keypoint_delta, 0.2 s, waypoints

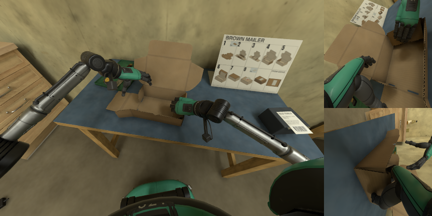R 111 435 349, 13 73 67, -99 5 14, 38, tips 16 28 123, 19 85 125, 3 76 125, -13 76 121, -28 79 109. L -115 359 408, 1 98 20, -87 11 -49, 96, tips 15 24 116, 21 -118 117, 4 -119 118, -12 -119 115, -28 -116 94. Base. Head -9 43. Camera 1276, 2 78 63, 100 -2 0

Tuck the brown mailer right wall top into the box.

R500500500485501502515500498t500503500i500499500m500498500r500499500l500500500 L499502520491492550519503465t500499501i500505503m500504503r500505503l500504504 B500500500
